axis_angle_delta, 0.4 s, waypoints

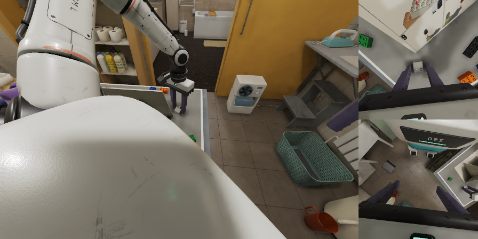R 304 -32 392, 0 0 -100, 1 100 0, 128. L 391 454 33, 0 0 -100, -28 96 0, 48. Base. Head 54 49. Camera 116 63 490, 38 54 -75, 81 -58 0

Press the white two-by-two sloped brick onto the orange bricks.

right position: 0.0 0.0 0.0; rotation: -0.08 0.11 -0.99 0.1
left position: 0.0 0.0 -0.5; rotation: 0.08 -0.33 -0.94 0.6; gripper: 0.8
base: 0.0 0.0 0.0
head: -0.1 0.0
